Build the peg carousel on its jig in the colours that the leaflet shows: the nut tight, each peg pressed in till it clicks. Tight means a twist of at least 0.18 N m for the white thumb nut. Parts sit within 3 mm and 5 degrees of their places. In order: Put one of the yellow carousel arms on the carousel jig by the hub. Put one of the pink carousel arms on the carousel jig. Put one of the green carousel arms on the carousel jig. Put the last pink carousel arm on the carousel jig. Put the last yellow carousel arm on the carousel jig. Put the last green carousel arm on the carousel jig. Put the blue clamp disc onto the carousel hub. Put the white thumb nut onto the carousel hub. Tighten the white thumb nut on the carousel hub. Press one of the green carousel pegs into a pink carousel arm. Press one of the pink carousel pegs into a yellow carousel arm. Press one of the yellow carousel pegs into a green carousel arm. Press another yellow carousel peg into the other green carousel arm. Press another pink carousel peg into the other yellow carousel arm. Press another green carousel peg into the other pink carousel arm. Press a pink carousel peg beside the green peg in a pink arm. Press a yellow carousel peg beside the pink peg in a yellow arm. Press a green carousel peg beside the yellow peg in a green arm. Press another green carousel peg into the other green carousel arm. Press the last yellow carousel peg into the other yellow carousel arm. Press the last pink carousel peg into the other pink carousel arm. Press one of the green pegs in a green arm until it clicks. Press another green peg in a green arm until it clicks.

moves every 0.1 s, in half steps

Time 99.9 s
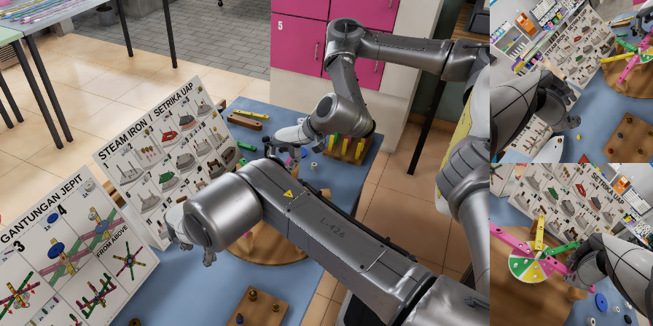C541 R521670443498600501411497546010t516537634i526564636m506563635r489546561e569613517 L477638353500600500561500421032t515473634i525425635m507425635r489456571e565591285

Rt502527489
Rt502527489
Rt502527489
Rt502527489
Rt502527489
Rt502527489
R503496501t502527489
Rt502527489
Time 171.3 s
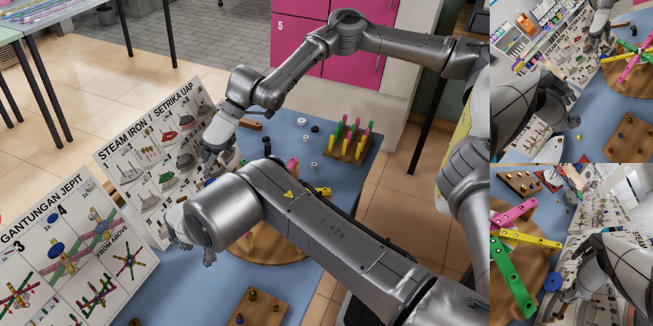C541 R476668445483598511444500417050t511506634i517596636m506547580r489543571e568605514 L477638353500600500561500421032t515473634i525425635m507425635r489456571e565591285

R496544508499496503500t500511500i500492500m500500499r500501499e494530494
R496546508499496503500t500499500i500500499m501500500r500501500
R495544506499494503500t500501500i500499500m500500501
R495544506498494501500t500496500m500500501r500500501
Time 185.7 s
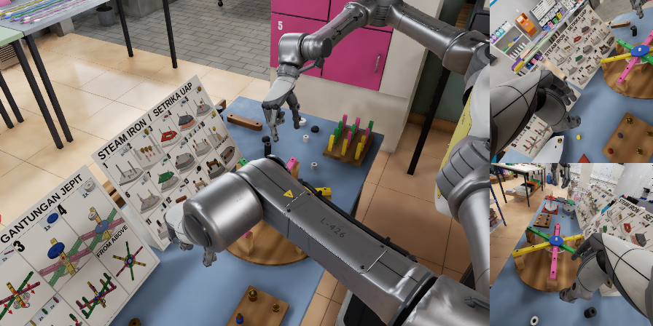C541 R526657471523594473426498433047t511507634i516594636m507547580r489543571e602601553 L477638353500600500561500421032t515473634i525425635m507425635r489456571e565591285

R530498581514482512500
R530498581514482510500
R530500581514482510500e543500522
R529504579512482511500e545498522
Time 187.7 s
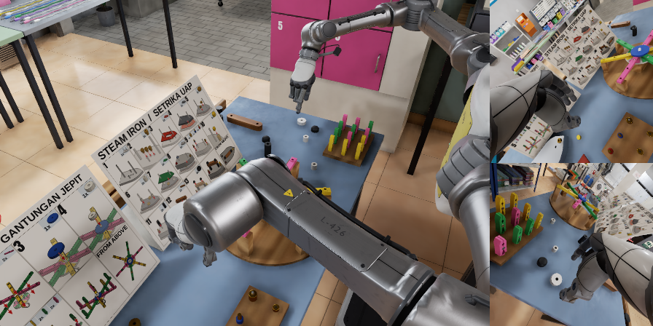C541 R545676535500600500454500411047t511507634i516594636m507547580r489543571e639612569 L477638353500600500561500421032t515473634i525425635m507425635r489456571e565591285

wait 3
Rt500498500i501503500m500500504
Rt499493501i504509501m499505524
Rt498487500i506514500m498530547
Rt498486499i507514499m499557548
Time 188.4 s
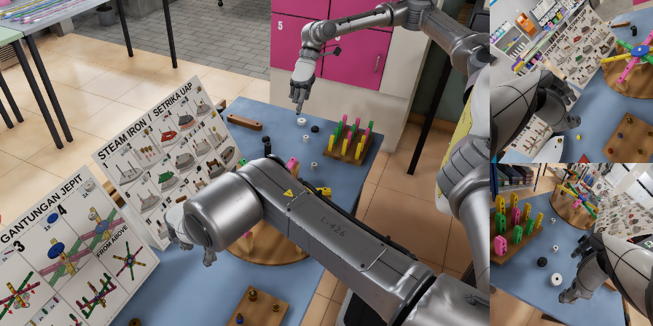C541 R545676535500600500454500411062t510500635i520604636m506552606r489543571e639612569 L477638353500600500561500421032t515473634i525425635m507425635r489456571e565591285

Rt498490498i506509498m499554529
Rm502538508
Rm502517500
hold
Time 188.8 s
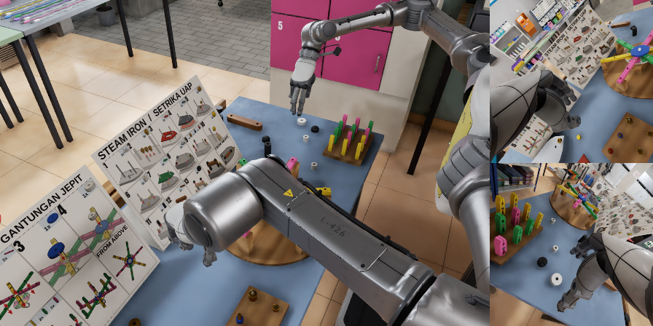C541 R545676535500600500454500411103t509490633i525609636m506610635r489543571e639612569 L477638353500600500561500421032t515473634i525425635m507425635r489456571e565591285

R502500499t501505501i500502499m501497500
R502502499501498502500t501508501i500499499m500491500
R503504501t502511501i500496499m500488500
R504510501500496500500t502511500i500495499m500488500
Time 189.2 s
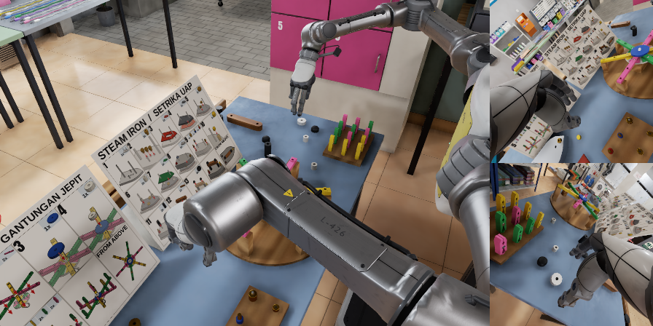C541 R545677535500600500455500411093t510496634i525605637m507606635r489543571e639612569 L477638353500600500561500421032t515473634i525425635m507425635r489456571e565591285

R504516501500494500500t502511500m500489500
R503522501500490500500t502510500i500495499m500489500e485512499
R503528501500486500500t502510500i500492499m500489500e480512498 Le497500503
R504534499500484500500t502511500i500490500m500489500
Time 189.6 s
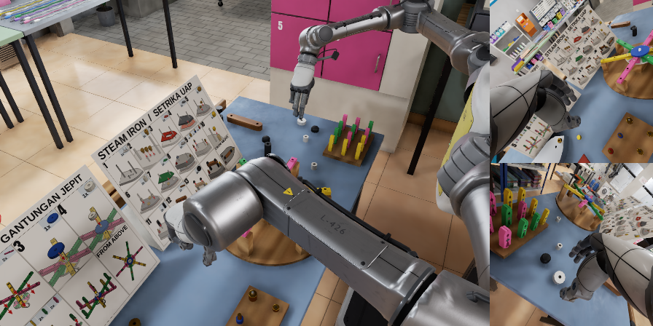C541 R546682535500600500462500407066t512511634i525597635m507590635r489543571e637614568 L477638353500600500561500421032t515473634i525425635m507425635r489456571e565590285

R504536499500484500500t501509500i501490500m500495500
R503530501500490500500t500503500i501489500m500496500
R504532501500496500500t500502500i500495500m500498500
R504526501t500501500i500495500
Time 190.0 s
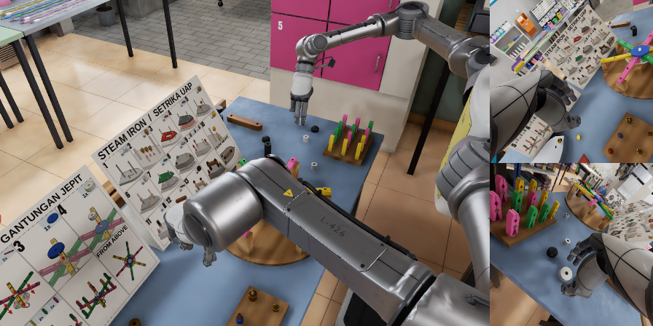C541 R546690535500600500470500405049t513518634i526585635m507583635r489543571e634619568 L477638353500600500561500421032t515473634i525425635m507425635r489456571e565591285

R504518501t500503500i500498500m500498500
R503512501t501513498i499493499m500493499r500500498
R502506499t499500500i500499500m500500501r499500500
R502502499t500498500m500502500r500500501
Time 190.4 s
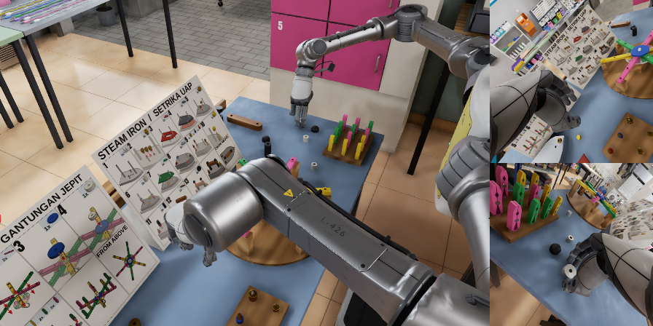C541 R546693536500600500470500405036t515526633i525580635m507578635r489543570e634621568 L477638353500600500561500421032t515473634i525425635m507425635r489456571e565591285

Rr500500501
hold
hold
R500500500t500501500i500498500m500499500
Rt501505500i500495500m500496500
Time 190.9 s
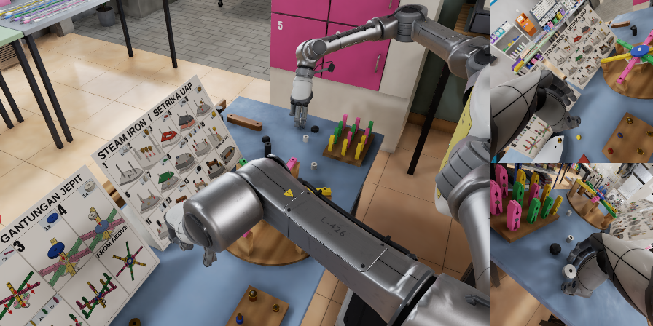C541 R546693536500600500470500405045t514521634i526582635m507582635r489543571e634621568 L477638353500600500561500421032t515473634i525425635m507425635r489456571e565591285

R500500500i500495500
R499500498i500495500m500496500
Rt500503500i500495500m500496500
Rt500503500i500495500m500496500
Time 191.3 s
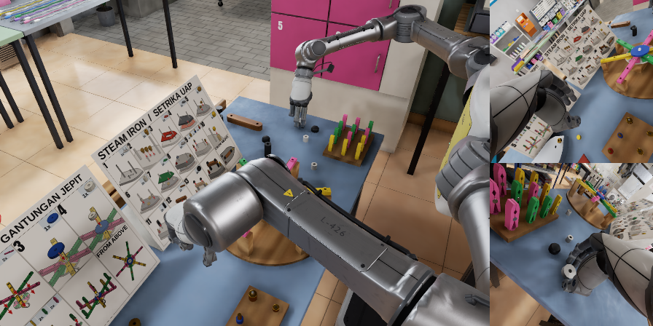C541 R545694535500600500470500405034t514525634i526575635m507577635r489543571e633621568 L477638353500600500561500421032t515473634i525425635m507425635r489456571e565591285

R503498501i500495500m500496500
Rt500503500i500495500m500496500
Rt500503500i500495500m500496500
Ri500497500m500496500
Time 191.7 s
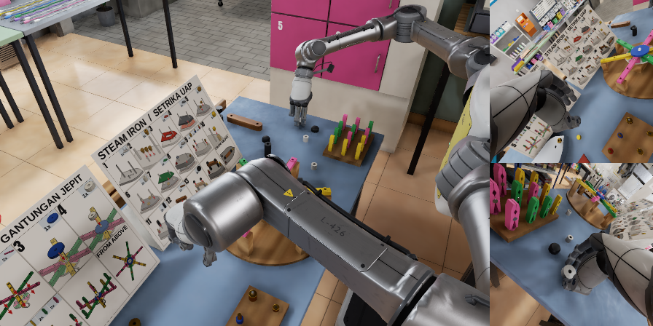C541 R545694535500600500470500405027t515528634i526570636m507572635r489543571e633621568 L477638353500600500561500421032t515473634i525425635m507425635r489456571e565591285

Rt500498500i500500499m500496500
Rm500496500
Rt500499500m500495500
Rt500504500i499498500m500500499
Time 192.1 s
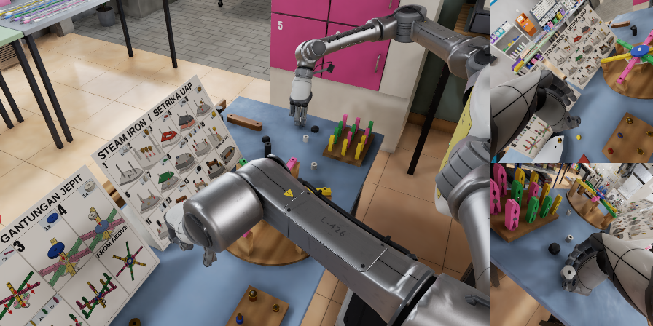C541 R545694535500600500470500405027t514526634i526570635m507567635r489543571e633621568 L477638353500600500561500421032t515473634i525425635m507425635r489456571e565591285

Rt501507499i499497500m500500499r500500497
Rt501507499
R502496499t500505499m500498500r500500497
R502492499t500505499i500496499m500497499r500500497
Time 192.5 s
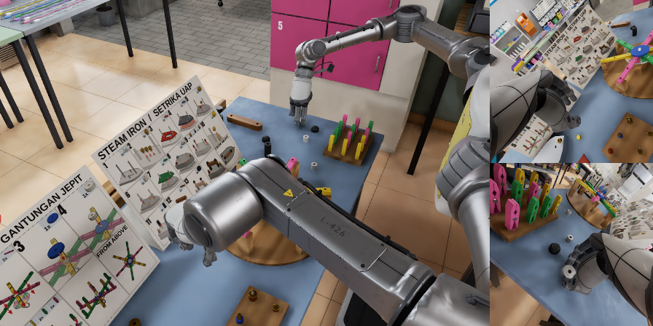C541 R545693535500600500470500405025t515528634i525569635m507569635r489544568e633621568 L477638353500600500561500421032t515473634i525425635m507425635r489456571e565591285

R503486501t500506499m500496499r500500497
R503478501t500507499r500500497
R502468499t500507499i499496499r500501497
R502458499t500507498
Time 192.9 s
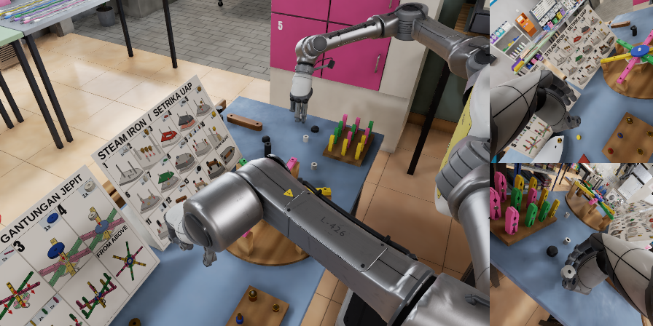C541 R545689536500600500470500405024t515528634i526569635m507568635r489544565e634619568 L477638353500600500561500421032t515473634i525425635m507425635r489456571e565591285

R501448497e498472501
R501438496t500507498r500501498e496464499
R499432492
R495430478t500507499r500501499
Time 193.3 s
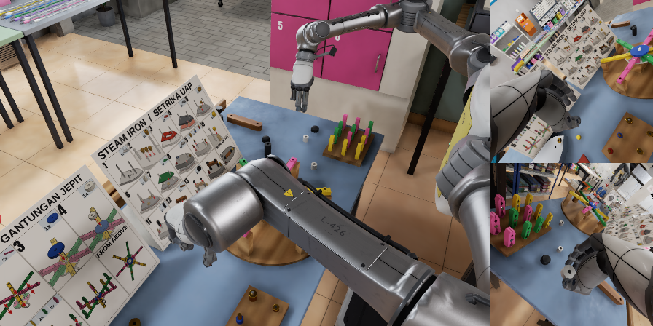C541 R545676534500600500470500405024t515528634i525569635m507568635r489545562e635612568 L477638353500600500561500421032t515473634i525425635m507425635r489456571e565590285

R489430466
R485440452
R482452443t500507499
R477460434500502500500t500507499e463480489
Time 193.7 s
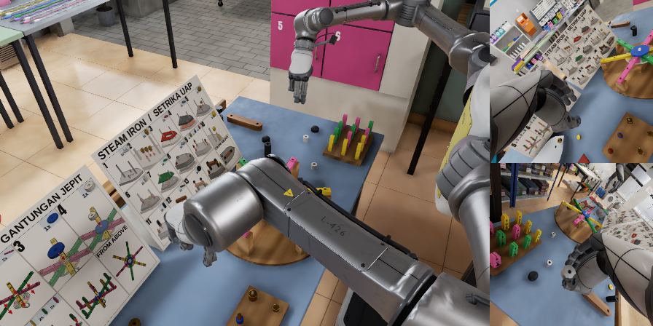C541 R541663524500600500470500405024t515528634i525569635m507568635r489546562e631607567 L477638353500600500561500421032t515473634i525425635m507425635r489456571e565590285

R476468430500504500500t500507499e458482486
R477480428500504500500t500508498e460490485
R477486428498504501500t500507498e460494485
R476486426498504501500t500507498e455492483
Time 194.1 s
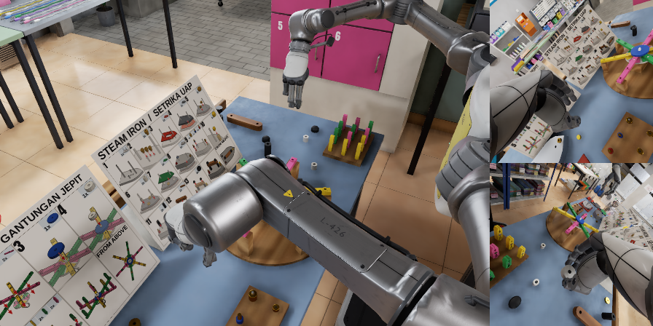C541 R535658508501600500467501406024t515528634i525569635m507568635r489546562e622604563 L477638353500600500561500421032t515473634i525425635m507425635r489456571e565591285

R478490425501504502500t500508498i500495499
R480494424501504502500t500509498r500501499
R483494426499504503500t500510498i499494499m500496499
R487498425498504501500t500510498e457494478
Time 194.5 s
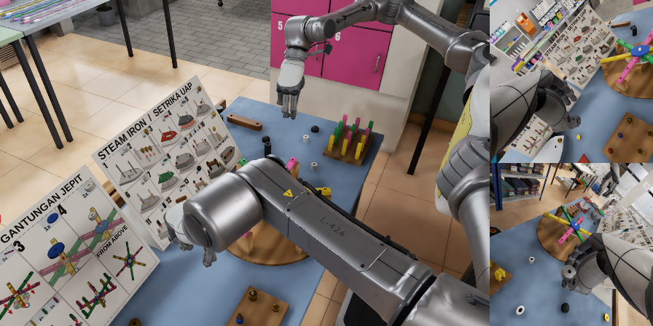C541 R530657491500600501464501407023t515528634i526569635m507568635r489546561e612602559 L477638353500600500561500421032t515473634i525425635m507425635r489456571e565590285

R487500426498506501500t500510498r500500499e457490476
R487498425499506503500t500510498
R487500425499504503500t500510498
R487500425499504503500t500510498
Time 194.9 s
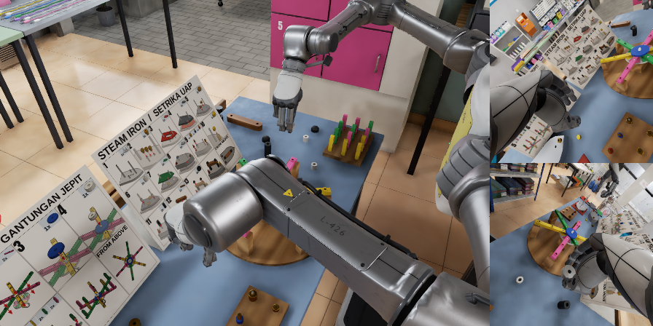C541 R527657475500600500460500408023t515529634i525569636m507568635r489546561e602600553 L477638353500600500561500421032t515473634i525425635m507425635r489456571e565590285

R485500425500504500500t500510498
R483500426500504500500t500509498e449492457
R483502426499504503500t499508498e451492457
R484500423499504503500t499509498
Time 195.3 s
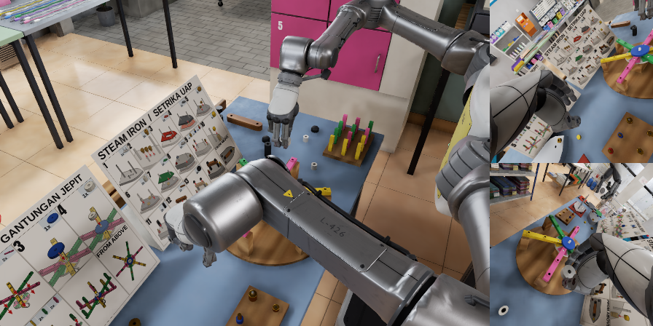C541 R522658458501600501458501409023t515528634i525569636m507568635r489546560e591599544 L477638353500600500561500421032t515473634i525425635m507425635r489456571e565590285

R483498421499504503500t499510498
R484502423499504503500t499510498
R483504428t499510498
R483510432501502502500t499510498e458502446
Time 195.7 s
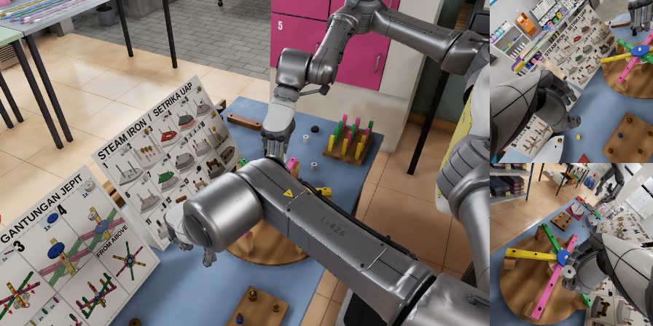C541 R518658440500600500455500411023t515528634i525568636m507567635r489546560e581599533 L477638353500600500561500421032t515473634i525425635m507425635r489456571e565590285

R481514441t499510498e463504449
R482514451t499510498e467512456
R485514461t499510498e474514464
R489516472t499510498
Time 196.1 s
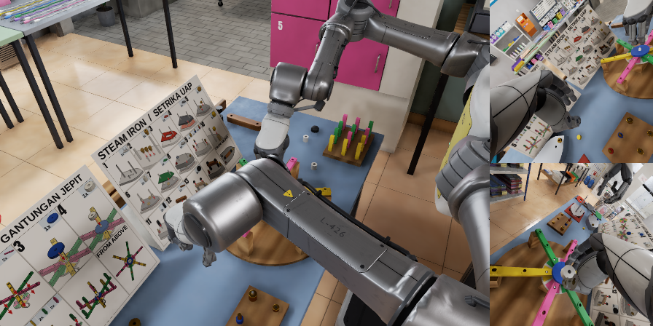C541 R514661430500600501455501411023t515528634i525568636m507567635r489546560e573600523 L477638353500600500561500421032t515473634i525425635m507425635r489456571e565590285

R492514482t499508498i500495498m500497499
R497508490t499506498i500496498m500498499
R501504496t499507498r500500501
R501502497t499507499i499496499
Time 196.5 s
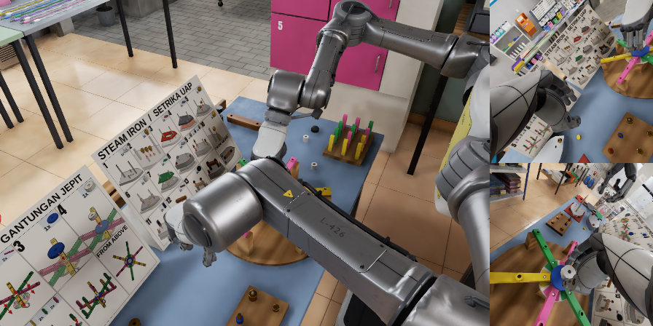C541 R512664426500600501455501411024t515528634i526568635m507568635r489546561e572602521 L477638353500600500561500421032t515473634i525425635m507425635r489456571e565590285

Rt499507499
Rt499507499
Rt499507498
Rt499507498
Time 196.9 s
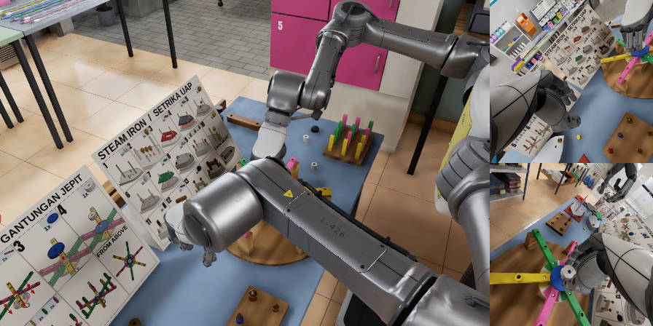C541 R512665426500600501455500411024t515528634i526568635m507568635r489546561e571602520 L477638353500600500561500421032t515473634i525425635m507425635r489456571e565590285

Rt499507498
R505500503t499507499
R505502503t499507499
R505502503t499507499
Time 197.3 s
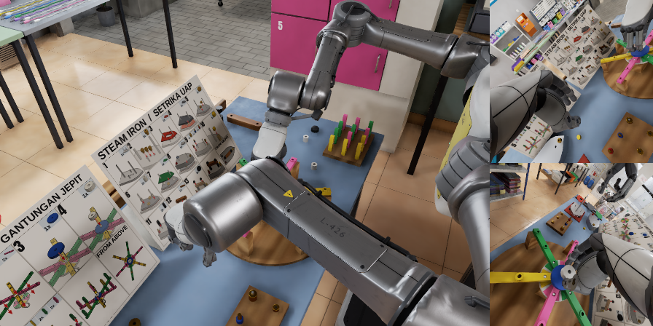C541 R512665426500600501455500411024t515528634i526568635m507568635r489546561e572602521 L477638353500600500561500421032t515473634i525425635m507425635r489456571e565590285

R503502503t499507499
Rt499507499
Rt499507499
R504498501t499507498
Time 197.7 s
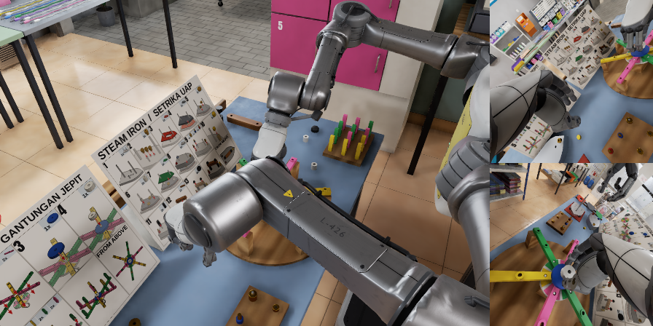C541 R512666426500600501455500411024t515528635i526568635m507568635r489546561e572603521 L477638353500600500561500421032t515473634i525425635m507425635r489456571e565590285

Rt499507498
Rt499507498
Rt499507499
R503500501t499507499
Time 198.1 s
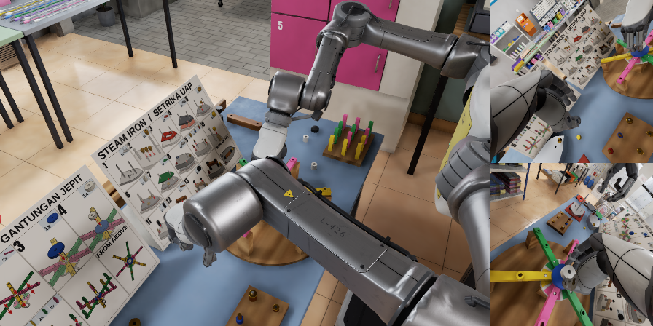C541 R512666426500600501455500411024t515528634i526568635m507568635r489546561e572603521 L477638353500600500561500421032t515473634i525425635m507425635r489456571e565590285

Rt499507499
R502502499t499507499
R502502499t499507498
R502502499t499507498
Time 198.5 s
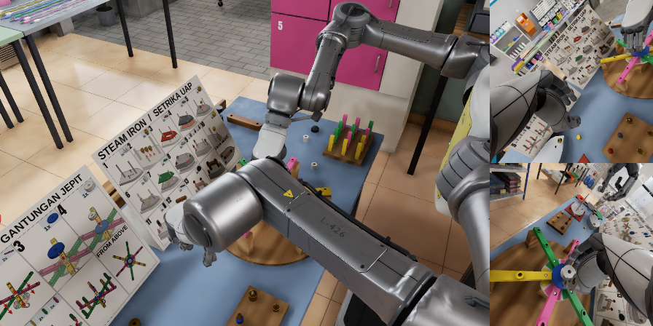C541 R512666426500600501455500411024t515528635i526568635m507568635r489546561e572603521 L477638353500600500561500421032t515473634i525425635m507425635r489456571e565590285

R504502501t499507498
R504502501t499507499
Rt499507499
Rt499507499
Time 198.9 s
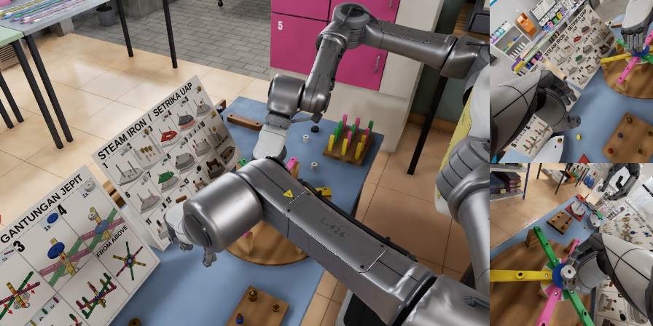C541 R512667426500600501455500411024t515528634i526569635m507568635r489546561e572604521 L477638353500600500561500421032t515473634i525425635m507425635r489456571e565590285

Rt499507499
Rt499507499m500498500
Rt499507498
R503498501500504500500t499507498
R503498501500510500500t499507498
R503498501500518500500t499507498
